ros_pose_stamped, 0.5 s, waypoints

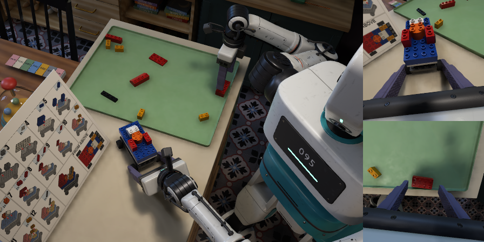R -11 -470 66, 0 0 -100, -83 -55 0, 80. L 372 -330 20, -1 -77 -64, -100 1 0, 89. Base. Camera 658 230 1110, -34 -48 -81, -85 52 5
right_pose: {position: {x: -0.0107, y: -0.4696, z: 0.0664}, orientation: {x: 0.881, y: -0.473, z: 0.002, w: 0.001}}
right_gripper: {position: 0.0805}
left_pose: {position: {x: 0.3721, y: -0.3302, z: 0.0200}, orientation: {x: 0.637, y: -0.645, z: 0.297, w: 0.300}}
left_gripper: {position: 0.0894}
base: {forward: 0.0000, left: 0.0000, turn_left: 0.000}

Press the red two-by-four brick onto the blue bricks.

right_pose: {position: {x: -0.0094, y: -0.4690, z: 0.0613}, orientation: {x: 0.881, y: -0.473, z: -0.028, w: -0.012}}
left_pose: {position: {x: 0.3720, y: -0.3305, z: 0.0203}, orientation: {x: 0.639, y: -0.644, z: 0.298, w: 0.298}}
left_gripper: {position: 0.0797}
base: {forward: -0.0007, left: 0.0000, turn_left: 0.000}
